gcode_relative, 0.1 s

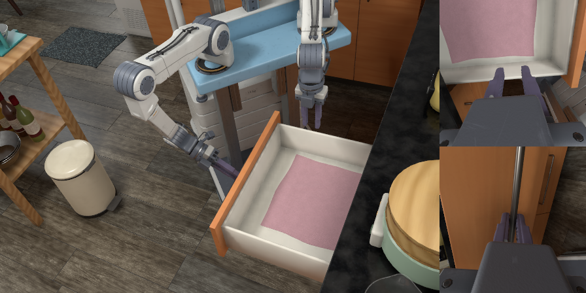R 577 -240 754, 59 60 -53, -38 -38 -85, 10. L 618 -1 932, 0 0 -100, -71 -71 0, 26. Camera 1457 -401 1889, -67 10 -74, 31 94 -16

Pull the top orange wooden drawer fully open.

T1 G91 G1 X0.1 Y0.2 Z0.0 A0.0 B0.0 C0.0 S0.0
T2 G91 G1 X0.2 Y0.0 Z0.4
